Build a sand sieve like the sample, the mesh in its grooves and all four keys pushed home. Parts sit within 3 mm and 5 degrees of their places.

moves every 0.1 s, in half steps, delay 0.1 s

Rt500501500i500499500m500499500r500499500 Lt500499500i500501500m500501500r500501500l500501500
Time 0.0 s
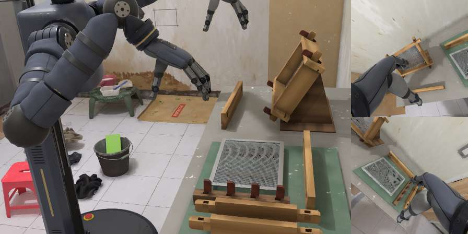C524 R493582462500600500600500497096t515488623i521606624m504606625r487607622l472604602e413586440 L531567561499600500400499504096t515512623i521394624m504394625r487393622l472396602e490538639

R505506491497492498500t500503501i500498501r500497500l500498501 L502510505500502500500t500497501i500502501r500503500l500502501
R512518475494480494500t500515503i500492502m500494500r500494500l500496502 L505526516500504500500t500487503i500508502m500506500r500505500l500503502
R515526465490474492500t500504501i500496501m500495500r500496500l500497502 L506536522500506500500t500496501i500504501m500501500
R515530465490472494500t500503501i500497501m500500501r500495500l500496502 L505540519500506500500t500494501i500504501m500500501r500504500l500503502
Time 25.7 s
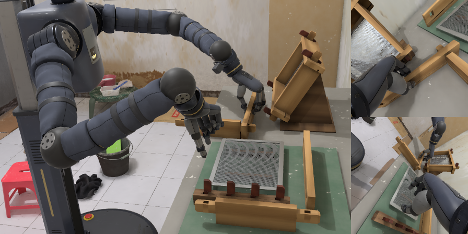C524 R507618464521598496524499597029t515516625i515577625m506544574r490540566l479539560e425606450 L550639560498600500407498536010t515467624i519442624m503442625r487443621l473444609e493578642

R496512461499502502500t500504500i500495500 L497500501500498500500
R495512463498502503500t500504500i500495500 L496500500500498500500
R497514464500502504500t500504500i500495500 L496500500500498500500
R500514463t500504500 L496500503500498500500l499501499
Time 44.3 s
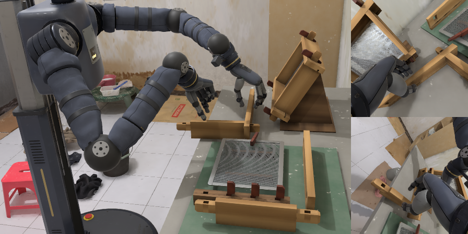C524 R511628538532594492527499596023t515521624i515573625m507544574r490540566l478539560e443623473 L549632560498600500406499533030t515476624i520431625m504431625r487430622l472428609e494575643

R514494478514528512500t500499500i500502500m499500501r500500501 L499474502496500503500
R517494477514530512500m500500502r500500501l500500501 L500480504491500504500t500498500
R516496479514530512500i500501500 L500490509486498504500t501494499i500502500m500501500
R518496480515528510500 L500496512484498505500t500499500i501499500
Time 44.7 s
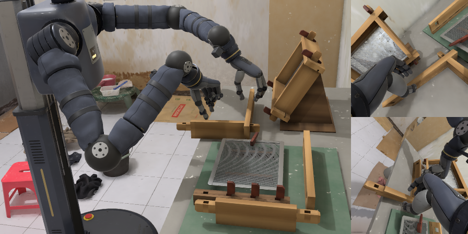C524 R514626533522597496546493588020t515522624i515572625m506544574r490540566l479539560e442624474 L549627560497600497406498533030t515476624i520431625m504431625r487430622l472428609e494573645

R518498480515528510500 L501496510481498505500t500501500i501500500m500500501
R519498478514530512500t500502500i500498500 L500496512481498505500i500500501m500500501r500501500
R517496477514530512500t500507499i500494499m500500498r500500498l500500498 L500496512481498505500m501500500
R517496477514528512500t500502500i500499500m499500500r500500499l501500500 L502496513481498505500m500500499
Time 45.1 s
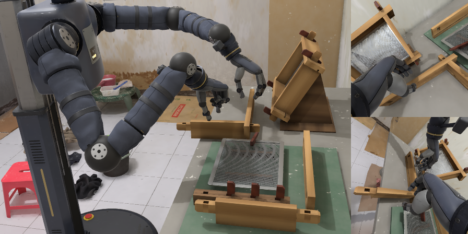C524 R518625529512599504567489573019t515523624i515571625m506543574r490540566l479539560e442625475 L549625562493598482405500532029t515475624i521431625m504431626r487431622l472428609e492576653

R518498476512528511500t500505499i500496499m500500499r500500499l500500499 L502496513483498506500
R518498476512530511500t500498501i500502501m500500501r500500501l500500501 L502496513483500506500m500501500l500501500
R515496476515530510500 L502496513481500505500
R515496476515528510500t500500501i500499500 L502496513481498505500
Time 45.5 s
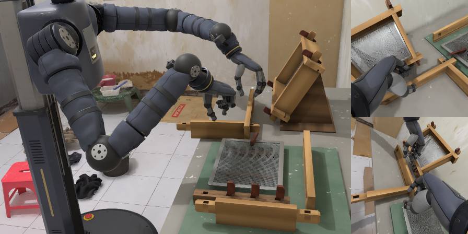C524 R521625524505599511581489558014t515527624i515568625m506543573r490540565l478539559e442625476 L549625564490595470405500531028t515475624i521432626m504431625r487431622l472429609e490578657

R517496477514528512500t500499500i499500500 L500496512483498506500
R517496477514528512500i499499500 L500496512481498505500t500499500i500502499
R517498477514530512500t500499500 L501498510481498505500t500495499i500504499m500502499
R516498479512530511500i500499500e507506513 L502498513483498506500t500500501i500501500m500501500r500501500l500501500
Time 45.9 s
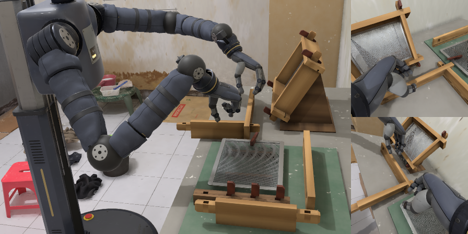C524 R525624520500598521592492538017t515525624i515570625m506543574r490540566l478539560e443625477 L549623566487589457404500530028t515475624i521432626m504432625r487431622l472429609e488581662

R517498477512528511500t500501500 L500496512483498506500t500497500i500502500m500501500
R517500477513528509500i500499500 L502496513481498505500t500502501i500498501m500499501
R518502476514530508500 L503496511481498505500t500501500i500498500m500499500
R519506478513530505500t500503499i500496499 L503500511483498506500t500501500i500499500
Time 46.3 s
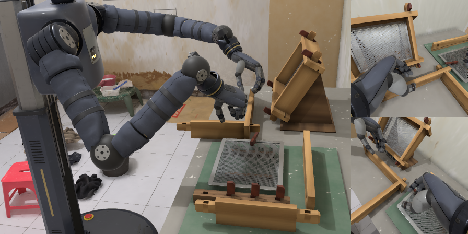C524 R529624515498594533599498514016t515525624i515569626m506543574r490540566l478539560e444626479 L550622569484581443404500528025t515473624i521434626m504433625r487432622l472430609e484585667

R521512479511532501500t501508498i501492498m500500498r500500498l501500498 L503500511484498505500
R522518480510532499500t500501500i500498500m500501500r501500500l501500500 L500498512481498505500m500501500r500501500l500501500
R522520480511532497500t500503500i500496500m500500499r500500499l500500499 L500498512481498505500
R523518479511532497500t500498501i500502501m500500501r500500501l500500501 L500498512481498505500
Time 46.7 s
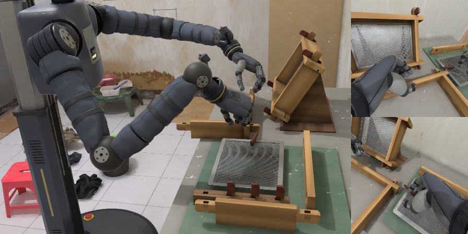C524 R533626511504592540600499493009t516530623i515564624m506543573r490540565l479539559e443629481 L550622570482573434404500527025t515473624i521433625m504433625r487432622l472430609e482588670

R523520479511532497500t500504499i500496499m500500499r500500499l500500499 L499498511481498505500
R525520480511532497500t500499501i500502501m500500501r500500501l500500501 L500498512481498505500t500499500
R527520481511532497500 L502498513483500506500
R520516484508526498500 L501498510486500504500
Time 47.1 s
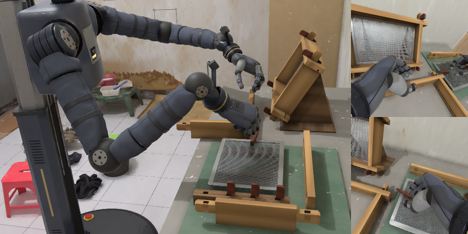C524 R539630507516588546595499469008t515530624i515563625m506543573r490540565l479539559e441632486 L550621572480562424403500525025t515473624i521433625m504433625r487433622l472431609e479593672

R509508491
R501502498500504500500
R500498500
hold
